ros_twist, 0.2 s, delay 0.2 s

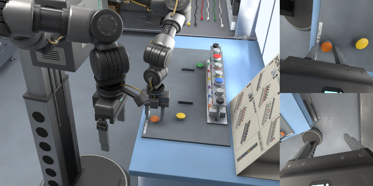R 394 -487 319, 0 0 -100, 0 -100 0, 110. L 402 -61 32, 0 0 -100, 99 14 0, 49. Base. Camera 651 -1112 915, -23 78 -58, 96 28 0

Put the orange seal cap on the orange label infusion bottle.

right_twist: {linear: {x: 0.000, y: 0.000, z: 0.000}, angular: {x: 0.00, y: 0.00, z: 0.00}}
right_gripper: {position: 0.110}
left_twist: {linear: {x: 0.000, y: 0.002, z: -0.001}, angular: {x: 0.00, y: 0.00, z: 0.00}}
left_gripper: {position: 0.049}
cmd_vel: {linear: {x: 0.000, y: 0.000}, angular: {z: 0.00}}
